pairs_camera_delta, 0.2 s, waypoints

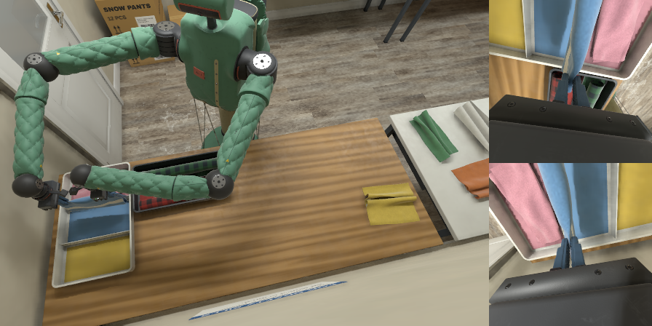R -792 172 1116, 0 43 90, 18 89 -42, 6. L -597 137 1130, 0 43 90, -19 -89 42, 10. Base. Camera 1272, 1 -43 -90

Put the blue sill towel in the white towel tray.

R: position x=-22 y=+5 z=+0 rotation rx=-0.1 ry=-1.2 rz=-1.5 | L: position x=-23 y=-2 z=+4 rotation rx=-0.3 ry=-1.3 rz=-1.5 grip=-5 | base forward=+0 left=+0 turn_left=+0.0
